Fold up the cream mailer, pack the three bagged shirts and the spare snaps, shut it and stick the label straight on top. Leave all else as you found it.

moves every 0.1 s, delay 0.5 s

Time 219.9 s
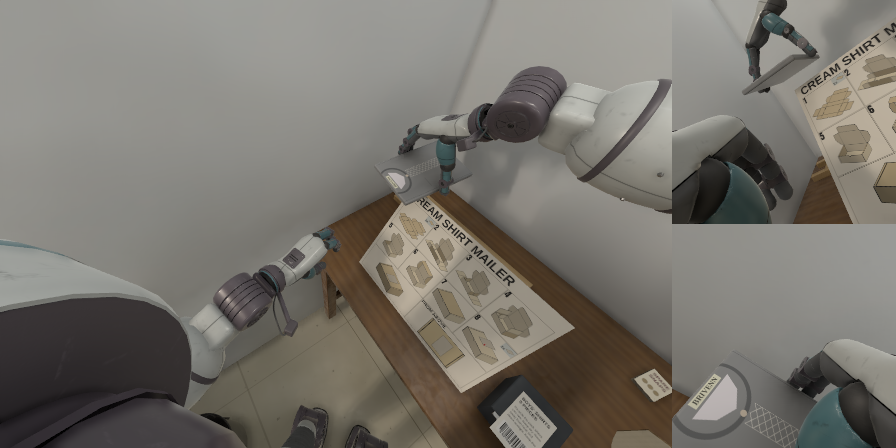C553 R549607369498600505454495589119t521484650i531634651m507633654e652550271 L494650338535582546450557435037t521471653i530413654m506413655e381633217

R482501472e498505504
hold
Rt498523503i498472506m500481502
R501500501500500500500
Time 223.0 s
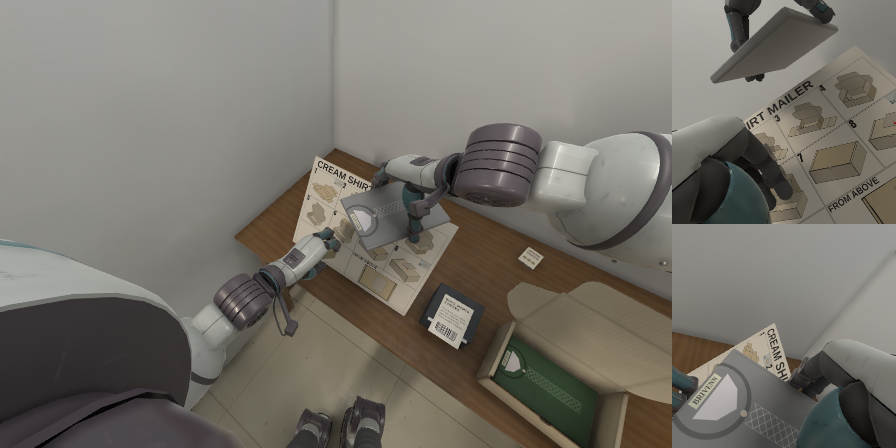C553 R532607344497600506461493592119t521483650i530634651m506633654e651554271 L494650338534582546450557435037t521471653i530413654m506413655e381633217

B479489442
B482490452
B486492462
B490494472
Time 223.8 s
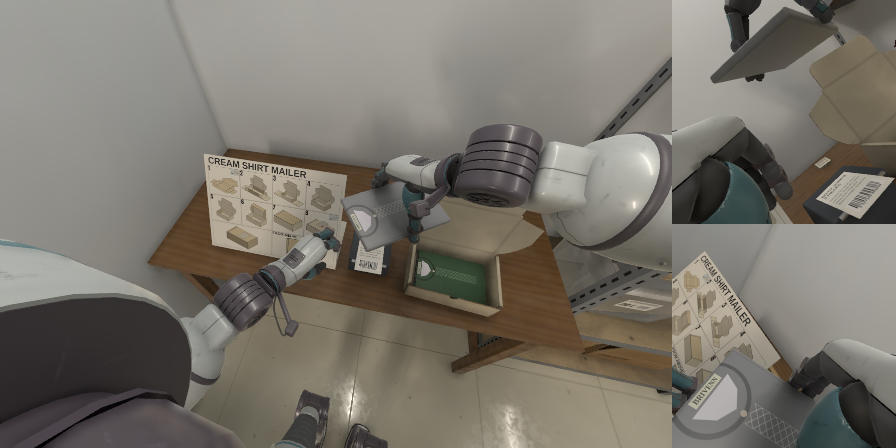C553 R532607344497600506461493592119t521483650i530633651m506633654e652555269 L494650339534582546450557435037t521471653i530413654m506413655e381633218

hold
hold
hold
hold
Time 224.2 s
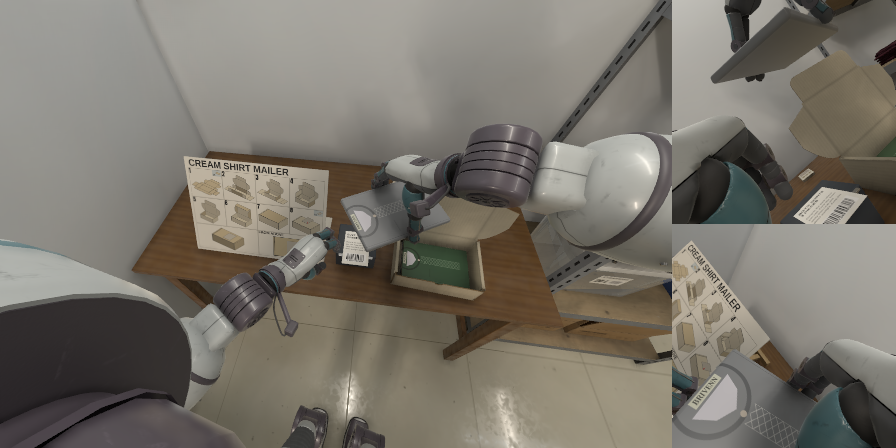C553 R532607344497600506461493592119t521483650i530633652m506632654e651555271 L494650339535582546450557435037t521471653i530413654m506413655e381633217

hold
R518511500502508500500
R537523500504516500500
R549531499506519501500
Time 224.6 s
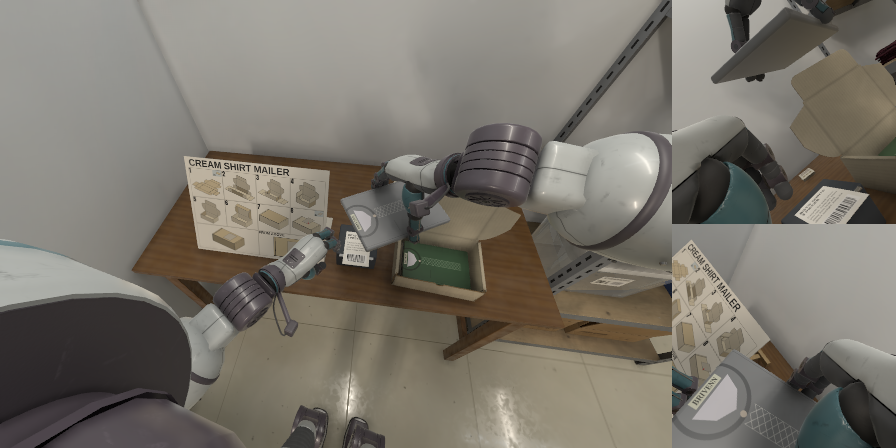C553 R532607344497600506461493592119t521483650i530633652m506632654e651554271 L494650339535582546450557435037t521471653i530413654m506413655e381633217

R549530499506519501500e514520459
R548530499506520500500e512517462
R546529500506520500500e509517466
R543532501506520500500e505520471
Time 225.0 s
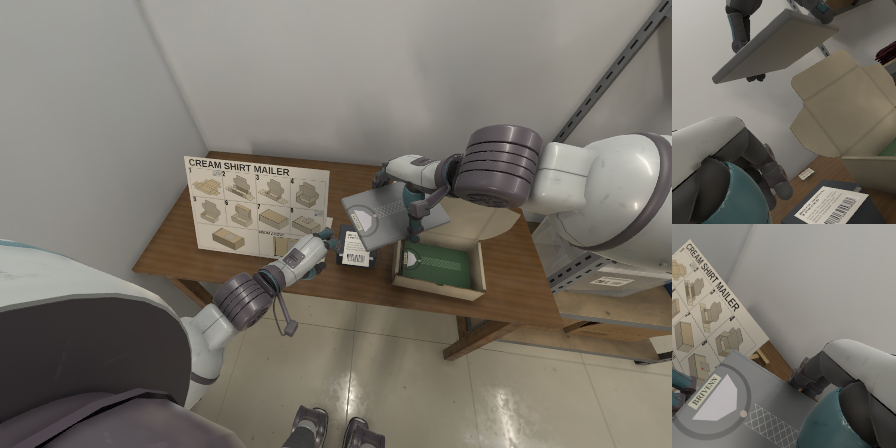C553 R539612344498600509470491595119t521483650i530633652m506632654e655558265 L495651338535582546450557435037t521471653i530413654m506413655e382633217

R540536502507519499500e502522476
R535540505510515499500e498525479
R528546507513511498500e496529480
R521550510515506497500e493533483
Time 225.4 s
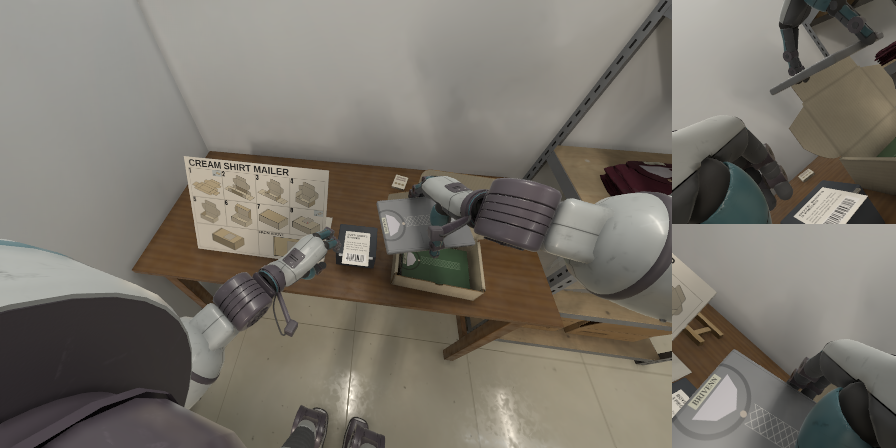C553 R556622345500599516494484598119t521483650i530633652m506632654e659566250 L494650339535582546450558435037t521471653i530413654m506413655e381633217

R514548512516502496500e490532487
R507541508510500497500e492525493
R502528503e494516498
R500521501e496511500
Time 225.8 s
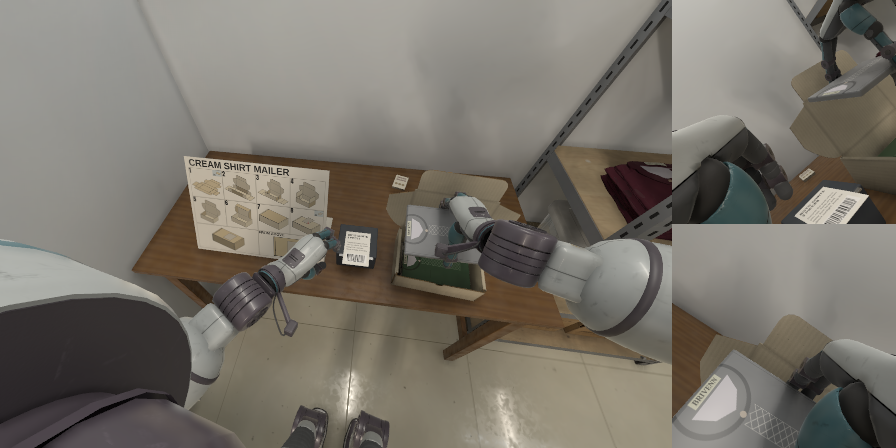C553 R572637346504596527517473595119t521482650i530633652m506632654e659575240 L494650338535582546450557435037t521471653i530413654m506413655e381633217

R500519501501500500500e496509500
R500517501e496508500
R500516501t498517504i500478505m500487502e496507501
R500511500t499506502i500493503m500496501
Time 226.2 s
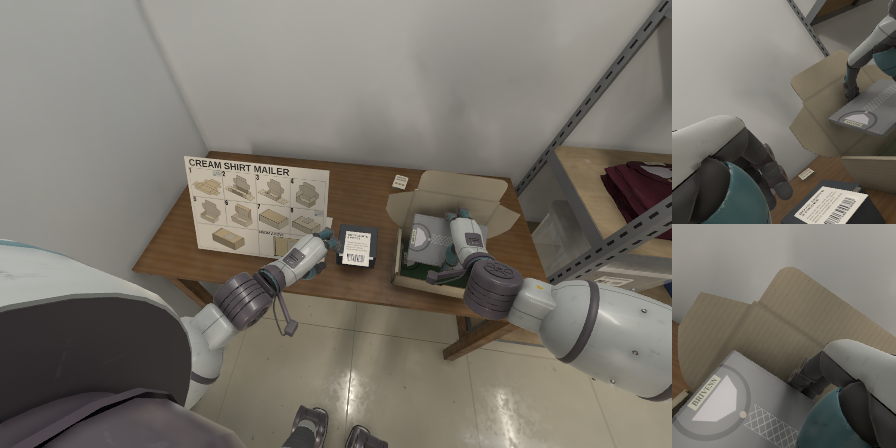C553 R577656351509590542519457588119t521482650i530633652m506632654e656585237 L494650338535582546450557435037t521471653i530413654m506413655e381633217

Rt500501500i500501500m500501500
Rt501502501
Rt501502501i500502498m500503499
Ri500502499m500502499
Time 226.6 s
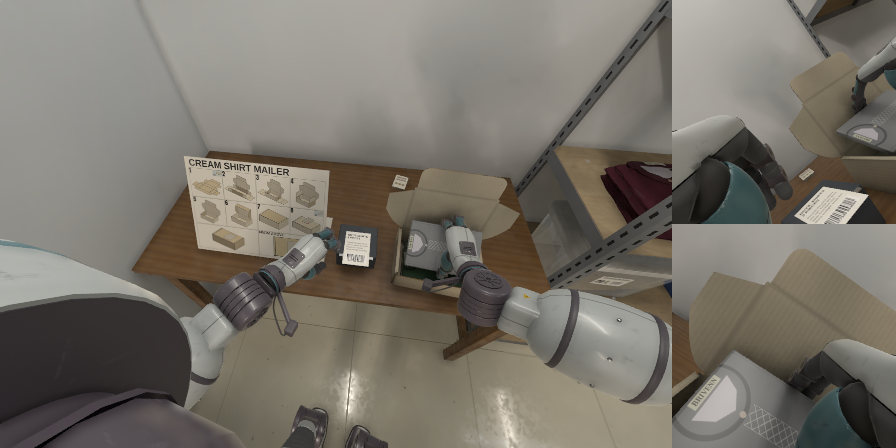C553 R578663352509590543519456588119t521482650i530632652m506632655e655589237 L494650339535582546450557435037t521471653i530413654m506413655e381633217

Rt500499499i500504497m500503497
Rt500496497i500507495m500507495
Ri499510493
Rt500498499i499510494m500505497
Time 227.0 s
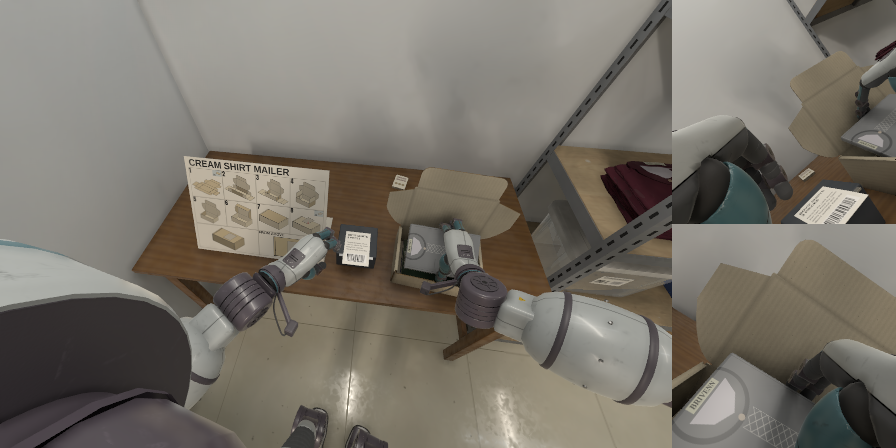C553 R578664352509590543519456588119t521480650i530633652m506633654e654589237 L494650339535582546450557435037t521471653i530413654m506413655e381633217

Rt500501500i499508496m500503498
Ri500505497m499500500
R500499500m500498501
R499490499t500501500i500499501m500497502
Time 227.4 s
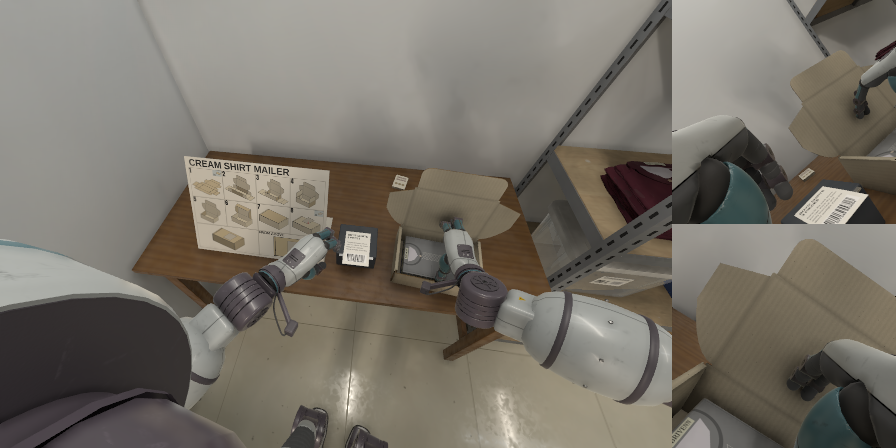C553 R578664351509590543519456588119t521478648i530639647m506638650e654589237 L494650339535582546450557435037t521471653i530413654m506413655e381633217

R499480497i500497503
R498472493i500496503
R498472490i500495503e507486495
R499481492i500495503
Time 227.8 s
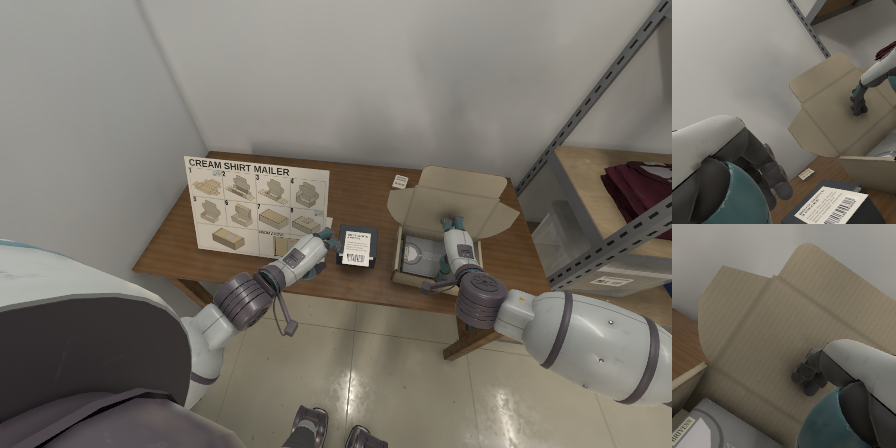C553 R578664351509590543519456588119t522479648i530645643m506640649e654589237 L494650339535582546450557435037t521471653i530413654m506413655e381633217

Rt500504501i500496502m500497501
Rt500498499i501500500m500499500
Rt500498499i500501500
Rt500504501i500497501m500498500
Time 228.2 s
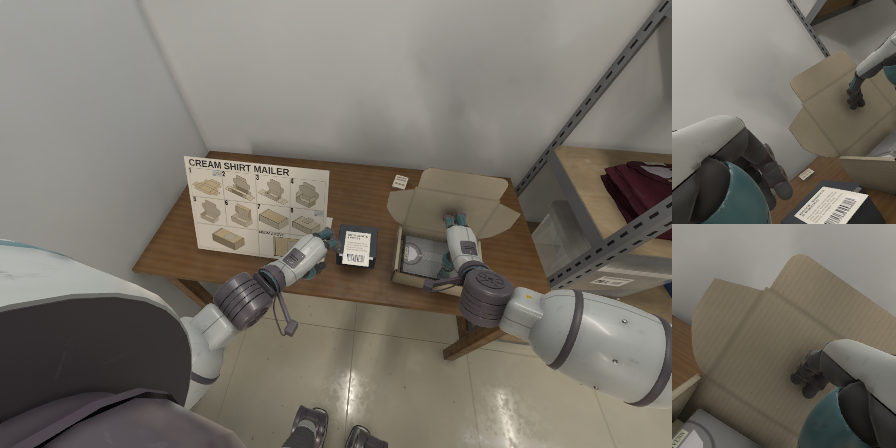C553 R577654349509590543519456588119t522479648i529641647m506638650e657585235 L494650339535582546450557435037t521471653i530413654m506413655e381633217

Rt500499500i500500501m500501500
R500497499497498500500t500499500i500499500m500501500
R499492496492494499500t500504501i500496501m500499500
R499489496488490499500t500499500i500499501m500501500
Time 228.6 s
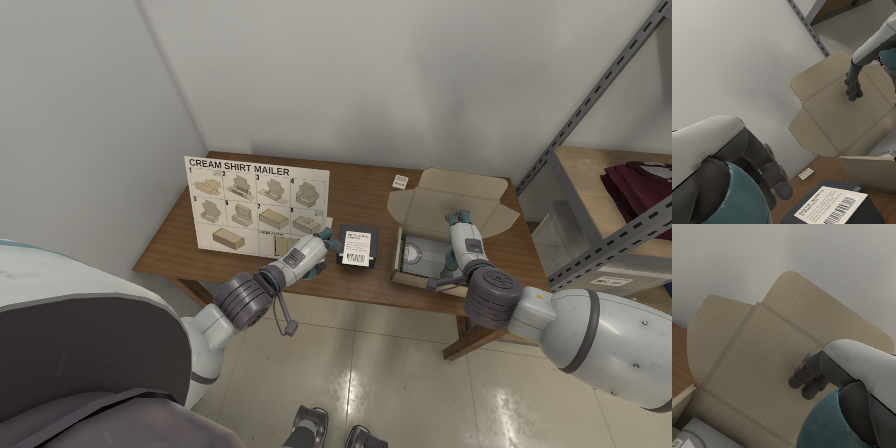C553 R577652348509590543519456588119t522479647i530639648m506636651e657584235 L494651339535582546450557435037t521471653i530413654m506413655e381633217

R499491497486487500500i500501500
R499493499485486501500t500499501i500501500m500498502
R500494499485486501500t500505503i500496502m500493503
R500494500485485502500t500509504i500493504m500490503
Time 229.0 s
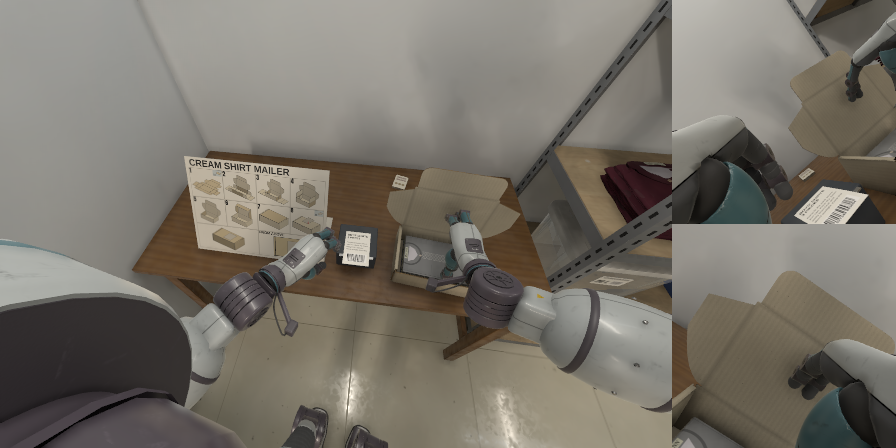C553 R577652348509591540517459589119t522480648i530637649m506637651e658581235 L494650339535582546450557435037t521471653i530413654m506413655e381633217

R500494500486484503500t500505502i500490504m500495502e506468511
R499494500487484504500t500503501i500495502m500497501
R498494499488483504500t500502501i500498501m500497500
R498492500489483505500i500498501m500497500
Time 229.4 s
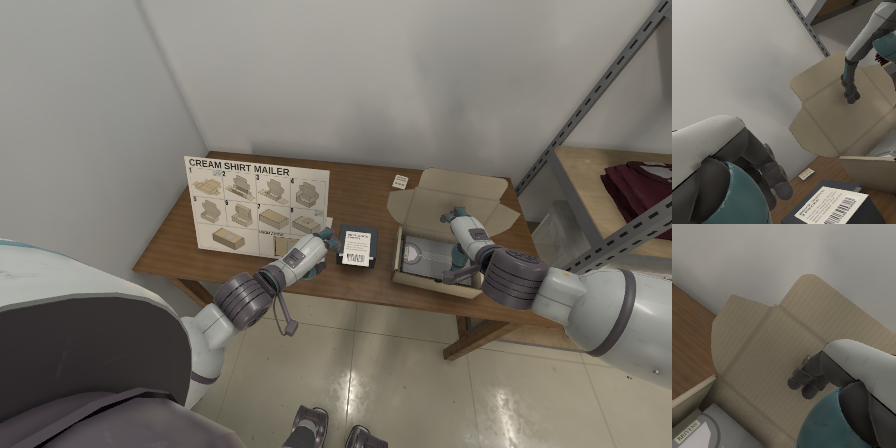C553 R576649346504597523500477597119t521480649i530636650m506635652e662571237 L494650339535582546450557435037t521471653i530413654m506413655e381633217

R498492501491482505500t500502501
R497493501493481506500t500502500
R497494502496481506500t500502500
R497495503499481506500
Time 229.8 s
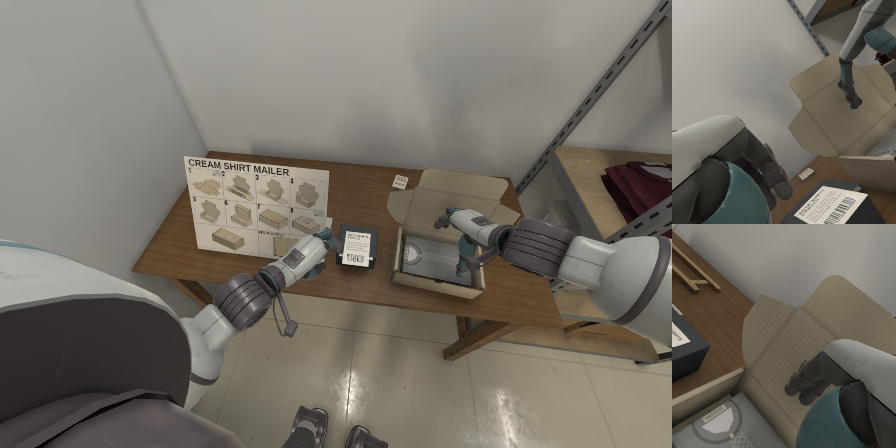C553 R575646344497600503476496597119t522487652i530628654m506627654e663559240 L494650338535582546450557435037t521471653i530413654m506413655e381633217

R496495503502481505500t500501501
R495496503505481504500
R495497503507482504500
R495498503509482503500e499507499
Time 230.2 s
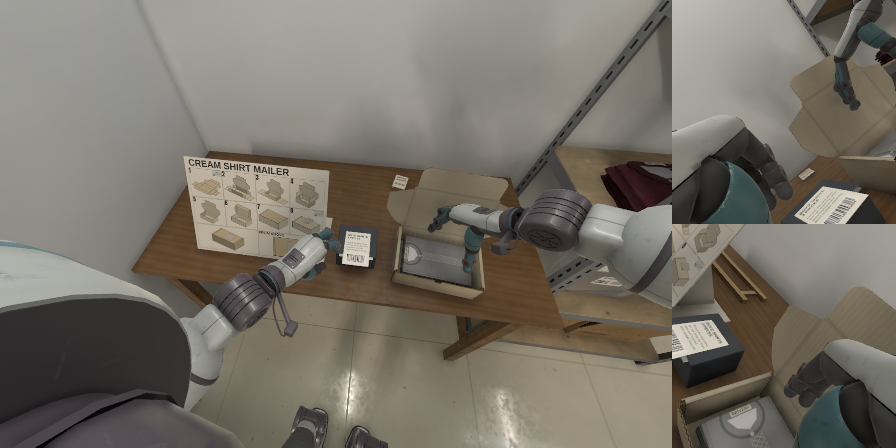C553 R574644344492599493454503589116t522489652i530625655m506625654e663550245 L494650338535582546450557435037t521471653i530413654m506413655e381633217

R496497503512483501500
R496498502513484500500
R496500501513485499500
R496500501514486498500
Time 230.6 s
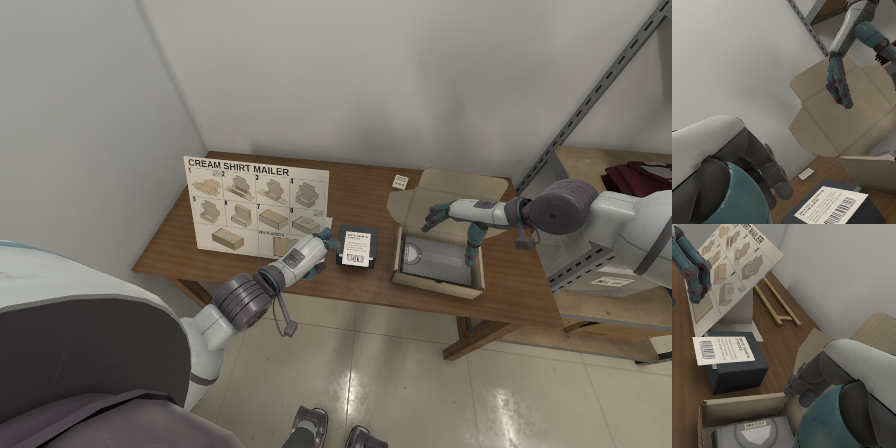C553 R572642345488599495432496573114t522491653i530625655m506625654e663550246 L494650338535582546450557435037t521471653i530413654m506413655e381633217

R496499501515487498500
R496499501515487497500
R496499500515487496500
R496499500515487496500e501506494
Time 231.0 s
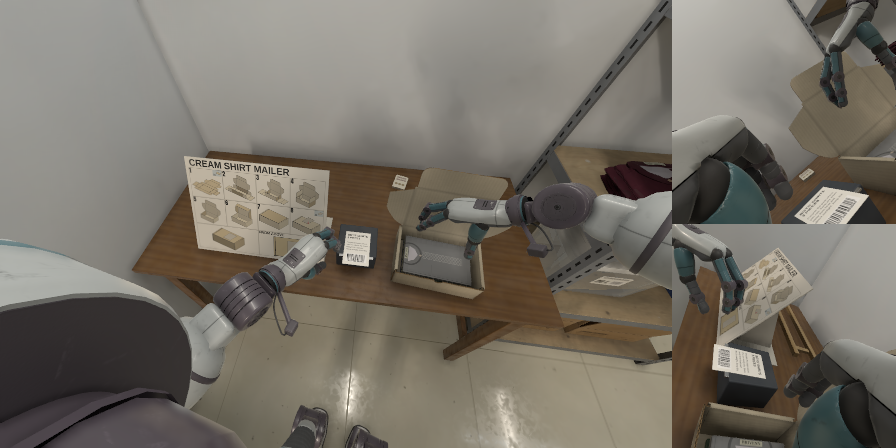C553 R570641347486599508417484553115t521490653i530625655m506625654e663554245 L494651339535582546450557435037t521471653i530413654m506413655e381633217

R496500500516488495500
R496500500515488494500
R496499501515489494500
R497499501515489493500
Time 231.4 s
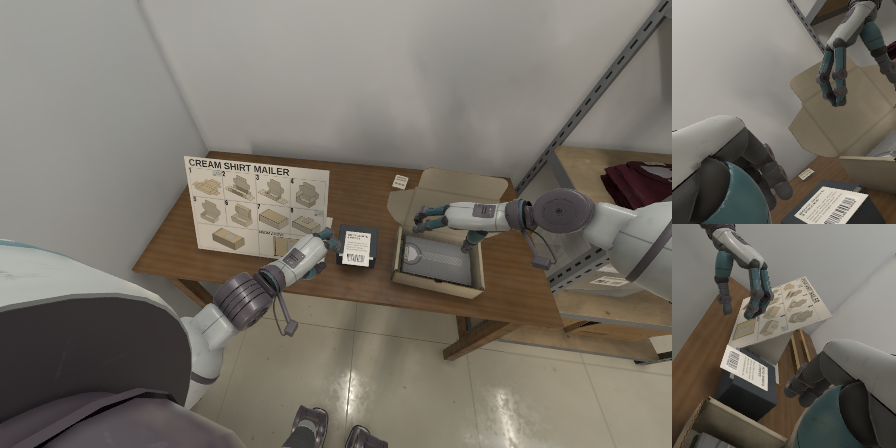C553 R569640348487596526408479532115t521490653i530625655m506625654e663559241 L494650339535582546450557435037t521471653i530413654m506413655e381633217

R497501500516489493500
R497500501513491494500
hold
hold
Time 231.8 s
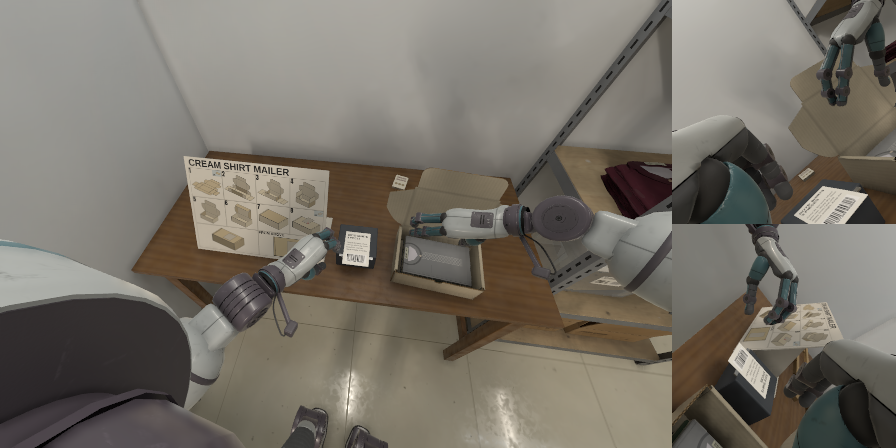C553 R567639349488588546402482509115t522490653i530625655m506625654e663561239 L494650338535582546450558435037t521471653i530413654m506413655e381633217

R500500500
hold
B500499500
B501495500
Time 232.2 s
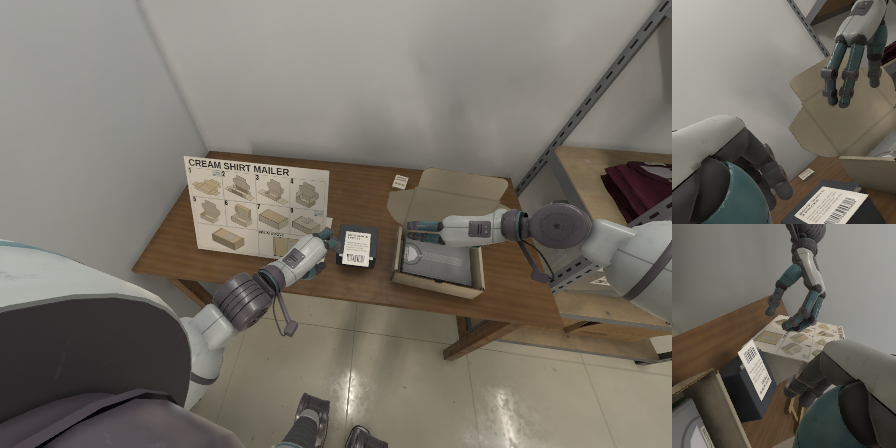C553 R566639350488580559401489494115t522490653i530625655m506625654e663563237 L494650338535582546450557435037t521471653i530413654m506413655e381633217

B502490500
B503484500
B504479500
B505474499
B506470499
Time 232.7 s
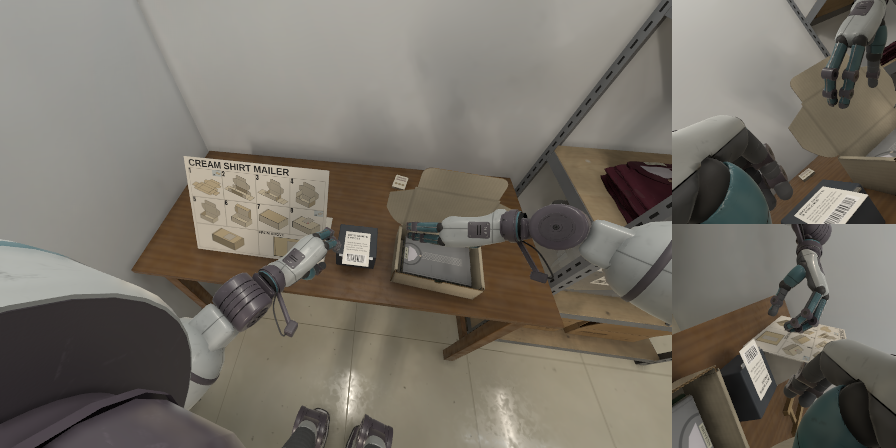C553 R566639350488580559401489495115t522490653i530625655m506625654e664563237 L495650338535582546450558435037t521471653i530413654m506413655e382633217

B507466499
B507464500
B507462500
B507462500
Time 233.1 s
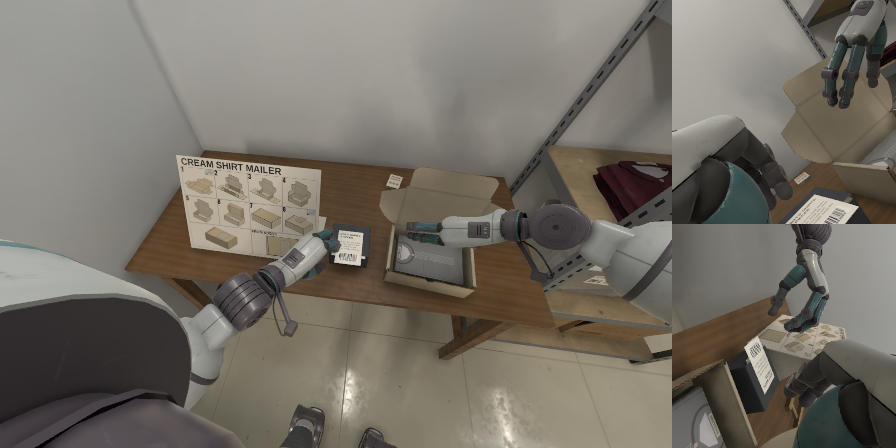C553 R566639350488580559401489495115t522490653i530625655m506625654e662563237 L494650338535582546450558435037t521471653i530413654m506413655e380633217

B508461499
B507462499
B507464499
B507466500
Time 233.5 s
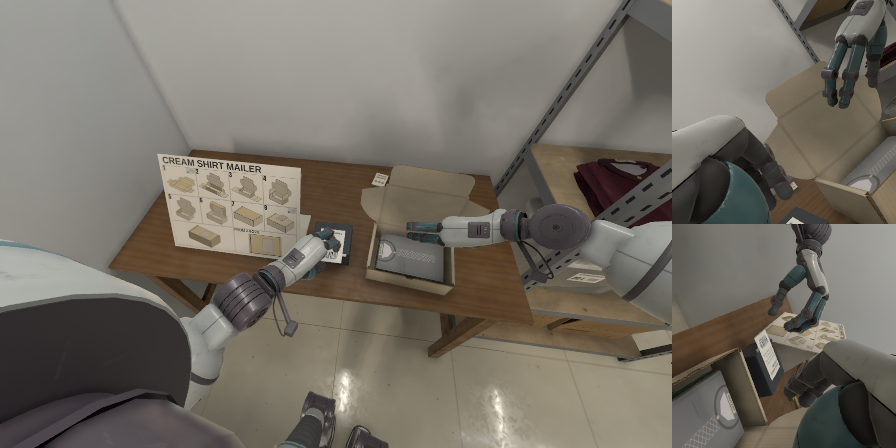C553 R566639350488580559401489495115t522490653i530625655m506625654e663563237 L494650338535582546450557435037t521471653i530413654m506413655e381633217

B506469500
B505473500
B504478499
B504482500
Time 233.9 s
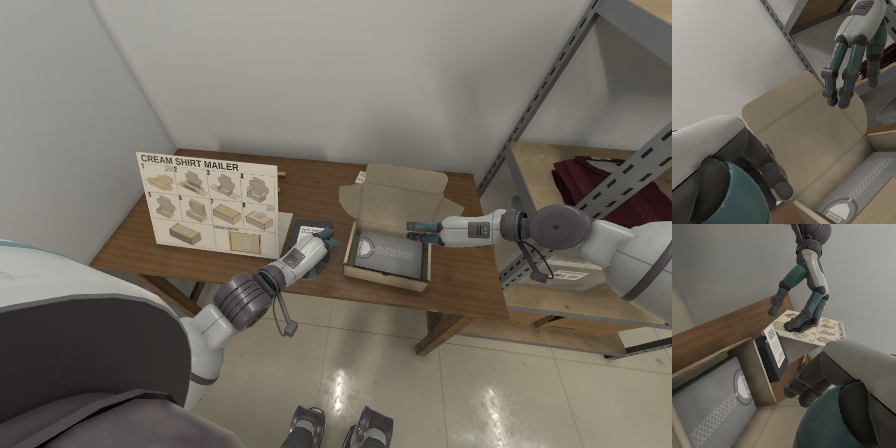C553 R566639350488580559401489495115t522490653i530625655m506625654e663563237 L494650338535582546450557435037t521471653i530413654m506413655e381633217

B502488500
B501493500
hold
hold
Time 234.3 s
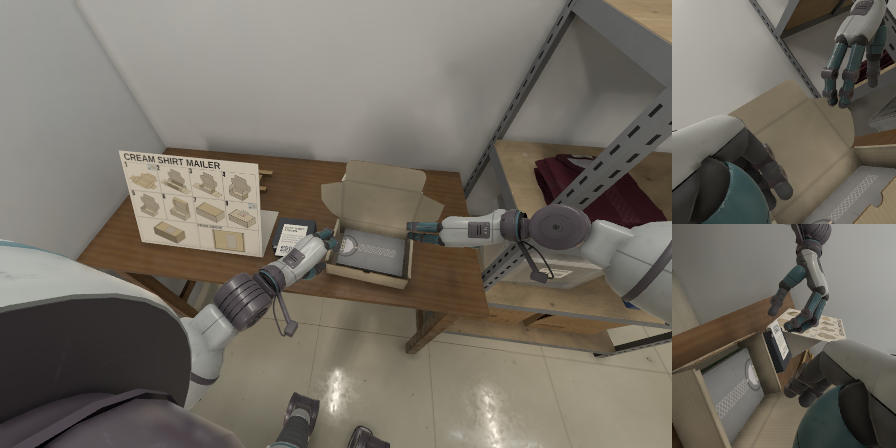C553 R566639350488580559401489495115t522490653i530625655m506625654e663563237 L494650338535582546450557435037t521471653i530413654m506413655e381633217

hold
hold
hold
hold
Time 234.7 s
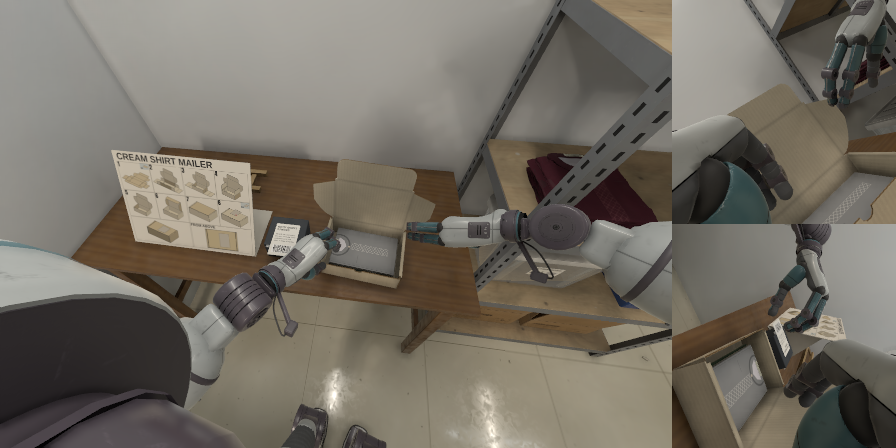C553 R566639350488580559401489495115t522490653i530625655m506625654e663563237 L494650338535582546450557435037t521471653i530413654m506413655e381633217

Lt500501500i500498501m500501499
Lt500510502i499488503m500511493
Lt500525502i496473502m501526473
Lt501532500i494469499m502527456
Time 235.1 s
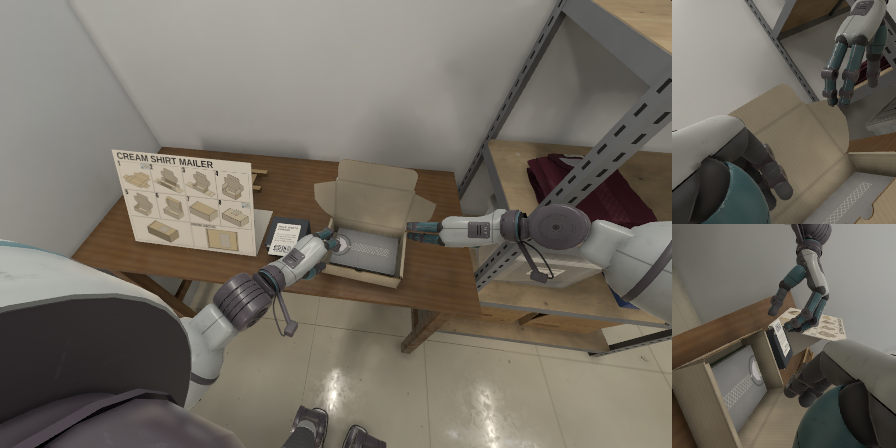C553 R566639350488580559401489495115t522490653i530625655m506625654e663563237 L494650338535582546450557435037t521471653i530413654m506413655e381633217

Lt501531497i494472495m503518452
Lt501520496i496484496m501507472
Lm500501486
Lm500500494
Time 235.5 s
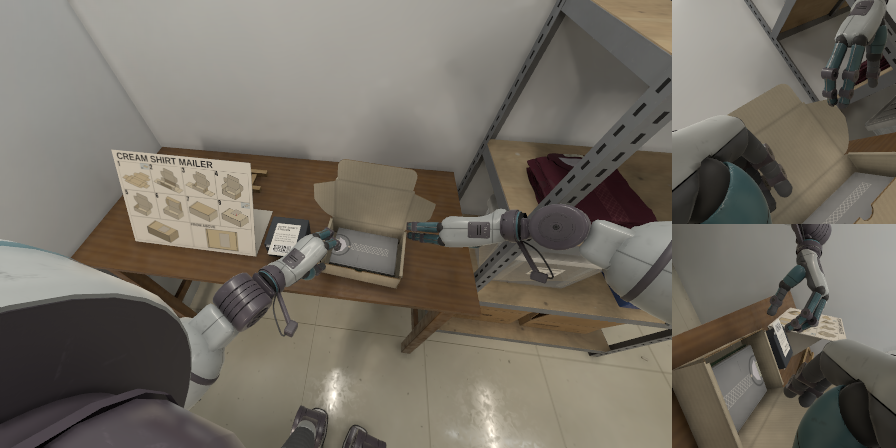C553 R566639350488580559401489495115t522490653i530625655m506625654e663563237 L494650338535582546450557435054t521488656i527392657m506435635e381633217

hold
L492498509497501503500t499493501i499503501
L478495525492502507500t499489502i499506502
L467491539488503510500t500487501i500509501
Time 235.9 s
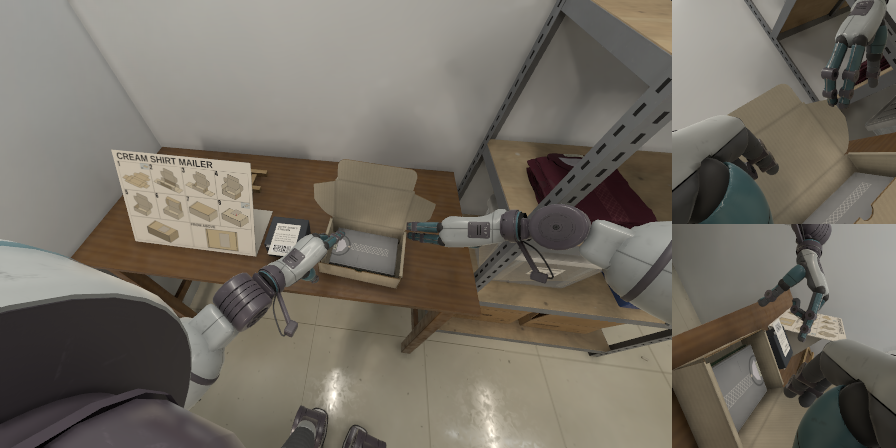C553 R566639350488580559401489495115t522490653i530625655m506625654e663563237 L494650338535582546450557435084t522513652i522370653m508446595e381633217

L464491544486503511500t500488500i500510501
L464491544485504512500t500489500i500510500
L464490543486504512500t500490500i500510500
L465489543486504512500t500491497i500510500
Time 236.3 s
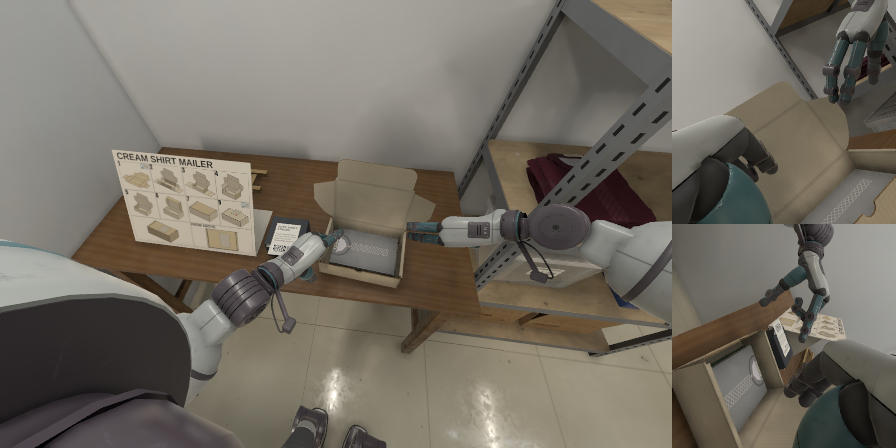C553 R566639350488580559401489495115t522490653i530625655m506625654e663563238 L488649345530587540446550432074t521505653i521375654m508446593e375631226

L467489543486503512500t500493496i500510497
L469490545490506510500t500496495i501510491e488456555
L473493546496512506500t500497494i500505494e492463540
L480496548501516503500i501504493e499475533
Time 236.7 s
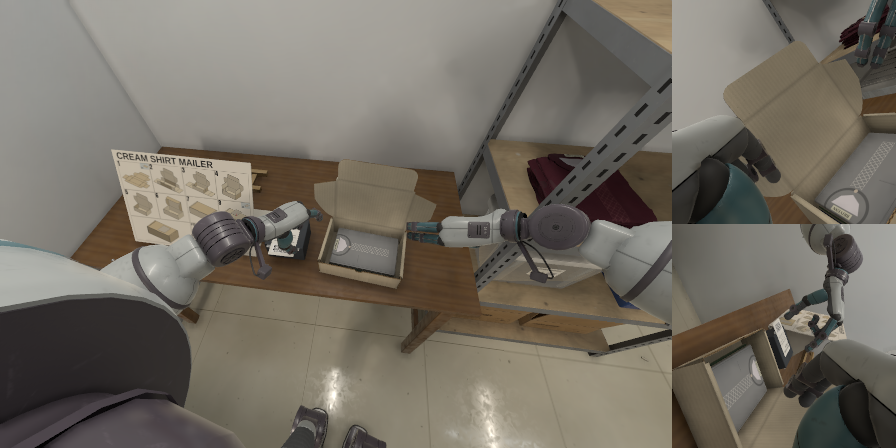C553 R566639350488580559401489495115t522490653i530625655m506625654e663563237 L473646361517597520436526428053t522491653i521389655m508446593e356613260

L490496550504517502500t501498496e510492532
L502499551504517501500t500497498i500502500e522510535
L515502550504517501500t500498497i500500499e533522538
L524505548504517501500t500499498
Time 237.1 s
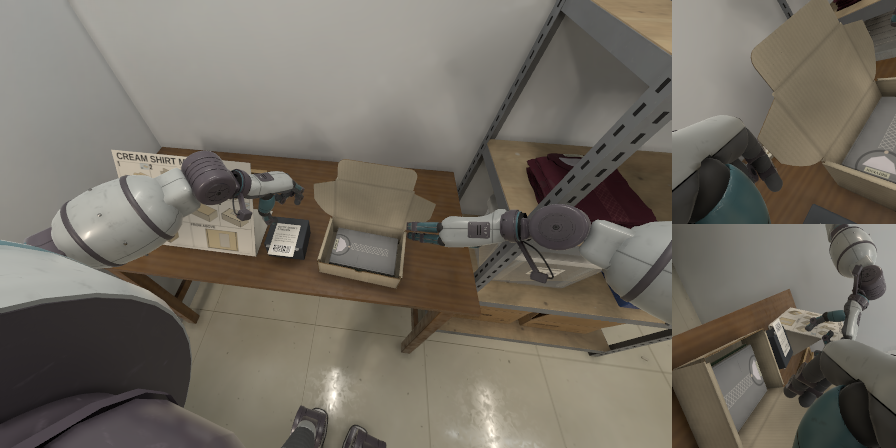C553 R566639350488580559401489495115t522490653i530625655m506625654e663563237 L462643376507599508427510432041t522484647i522401648m508446593e350595283

L530505547505518502500
L532506545505518502500
L533507543504518502500
L533506543504517502500
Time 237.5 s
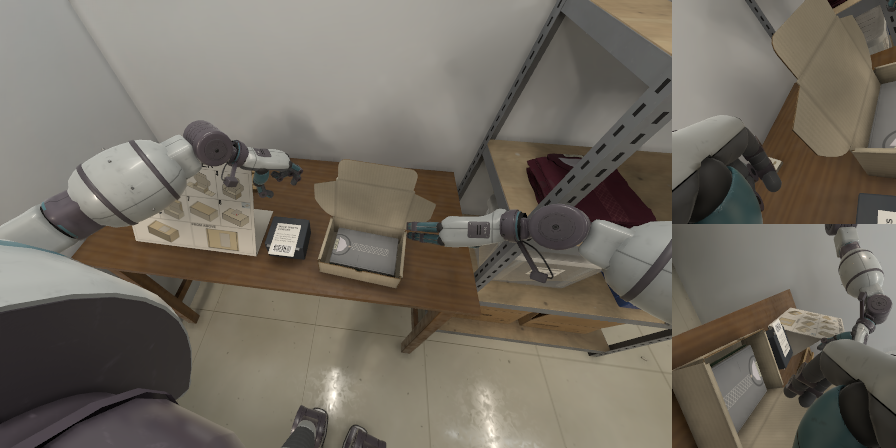C553 R566639349488580559401489495115t522490653i530625655m506625654e663563237 L463643399507599511411511456036t522481643i523403645m508446593e358596298

L533505543505517502500
L533506543505517502500
L533505543505517502500
L533507542504517502500
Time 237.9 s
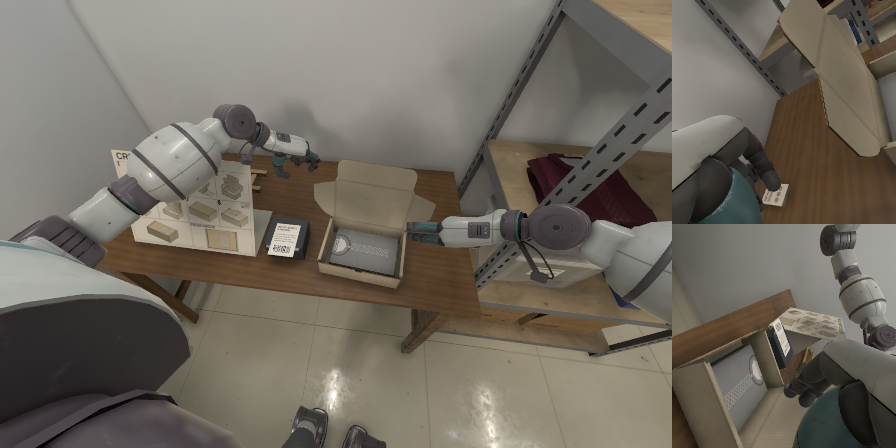C553 R566639350488580559401489495115t522490653i530625655m506625654e663563237 L475645418508599515402511481036t522481642i523403644m508446593e378605316

L534512539504518502500
L534521534505518503500
L532532526505517503500
L529542516504514502500
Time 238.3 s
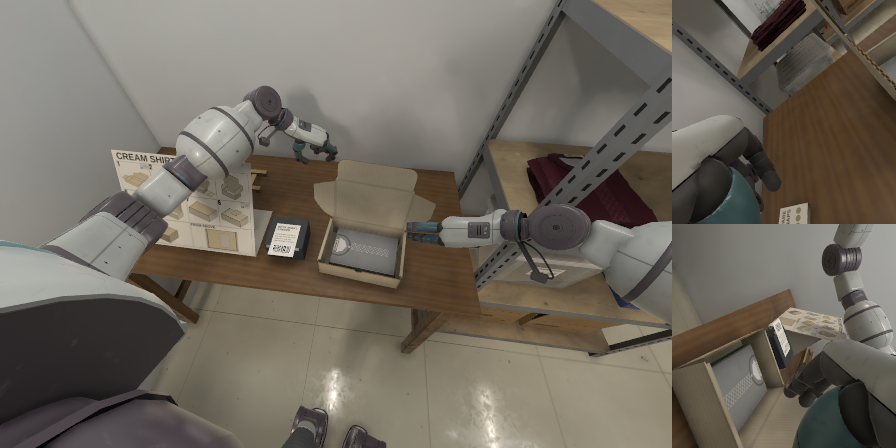C553 R566639350488580559401489495115t522490653i530625655m506625654e663563237 L487648434510598518401510503036t522481642i523403644m508446593e401605333

L524548506503508502500
L517542500
L507524498
hold
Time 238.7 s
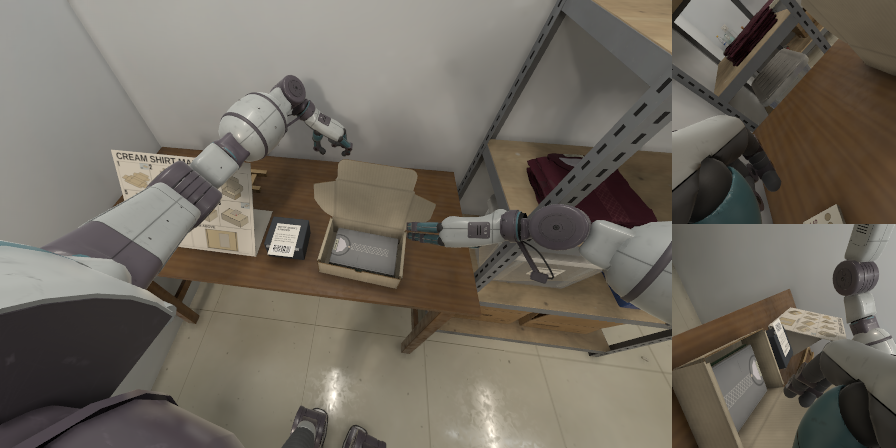C553 R566639350488580559401489495115t522490653i530625655m506625654e663563237 L502658449513597520405506532036t522481642i523403644m508446593e428598347

hold
L499502500500500500500
L500502500
hold
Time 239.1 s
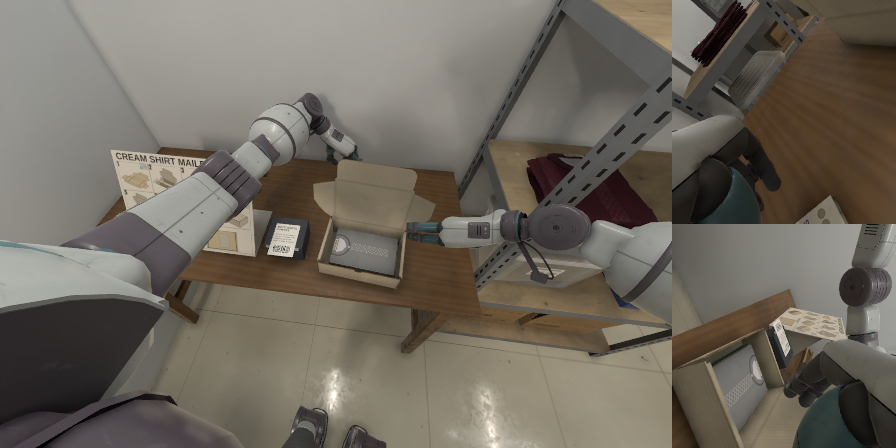C553 R566639349488580559401489495115t522490653i530625655m506625654e663563237 L508671449513597521407505536036t522481642i523403644m508446593e443598349

hold
hold
L499500500
L499500501
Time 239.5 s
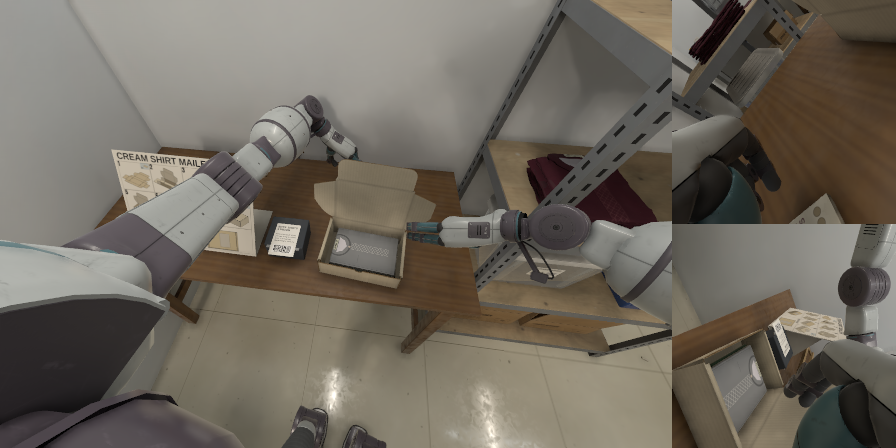C553 R566639350488580559401489495115t522490653i530625655m506625654e663563237 L508671450513597522407504536036t522481642i523403644m508446593e443598349

hold
hold
hold
L503515500501501500500
